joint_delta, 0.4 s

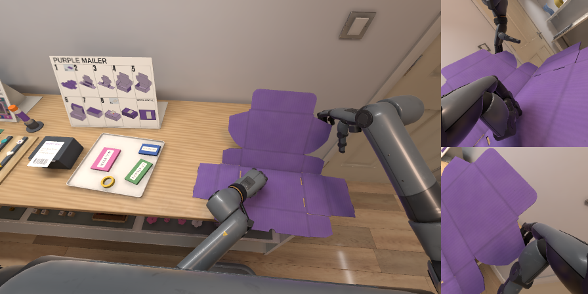R joints 11 45 -5 106 49 -71 0, 582 -342 975, -1 0 -100, 94 33 -1, 96, tips 19 -29 115, 27 81 105, 6 85 111, -16 79 106. L joints -13 2 -48 98 -15 -22 8, 433 -118 837, 36 -32 -88, -67 57 -48, 0, tips 23 -44 81, 23 -39 120, 6 -44 75, -13 -40 67. Torso joints 738. Base. Camera 122 6 1483, 59 5 -81, 8 -100 0

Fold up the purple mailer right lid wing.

R511495492483495509496499t500499499i500500501m500500500r500500499 L502498503489500503499500t500500500i500501499m500500500r500500500 B500500500
